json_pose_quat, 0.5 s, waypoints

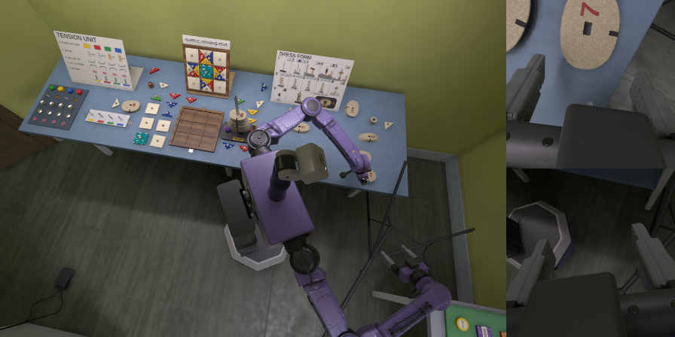R 440 -348 248, 6 71 -71, 100 -9 0, 81. L 573 28 73, 41 -9 -91, -22 -98 0, 89. Base. Camera -109 -209 1331, 11 34 -93, 94 -33 -1
{"right": {"position": [0.440, -0.348, 0.248], "rotation": [0.259, -0.681, -0.623, -0.282], "gripper": 0.081}, "left": {"position": [0.573, 0.028, 0.073], "rotation": [0.023, 0.970, -0.107, 0.216], "gripper": 0.089}, "base": [0.000, 0.000, 0.000]}

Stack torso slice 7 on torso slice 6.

{"left": {"position": [0.624, 0.021, 0.041], "rotation": [0.039, 0.922, -0.101, 0.371], "gripper": 0.094}}
